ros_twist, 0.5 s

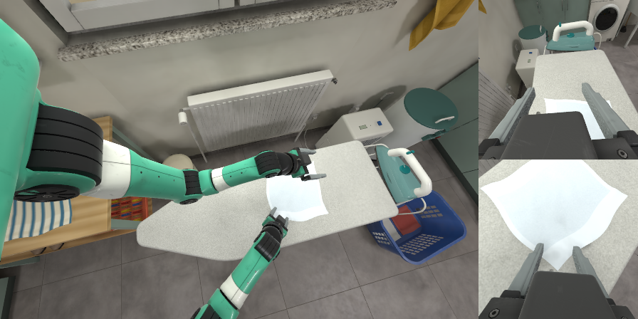R 391 68 913, 46 32 -83, 56 -83 0, 49. L 535 200 1084, 84 0 -54, 0 -100 0, 80. Base. Head 76 69. Camera 213 54 1685, 9 35 -93, 97 -24 0

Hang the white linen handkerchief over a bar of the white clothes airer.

right_twist: {linear: {x: 0.006, y: 0.007, z: -0.020}, angular: {x: 0.00, y: 0.00, z: 0.02}}
right_gripper: {position: 0.049}
left_twist: {linear: {x: 0.000, y: 0.000, z: 0.000}, angular: {x: 0.00, y: 0.00, z: 0.00}}
left_gripper: {position: 0.080}
cmd_vel: {linear: {x: 0.000, y: 0.000}, angular: {z: 0.000}}
head: {pan: 0.00, tilt: 0.00}
